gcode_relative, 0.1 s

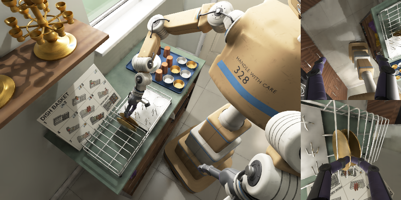R 478 -328 997, 57 17 -81, 74 33 59, 0, tips 0 -9 143, 0 5 143. L 440 172 1338, 0 0 -100, 0 -100 0, 126, tips 0 75 146, 0 -74 147. Base. Camera 614 93 1848, -30 -44 -85, -84 55 1

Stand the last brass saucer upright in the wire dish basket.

T1 G91 G1 X0.0 Y0.1 Z-0.3
T1 M100 (thumb) 0.0 -5.5 1.4
T1 M100 (index) 0.0 5.5 1.7
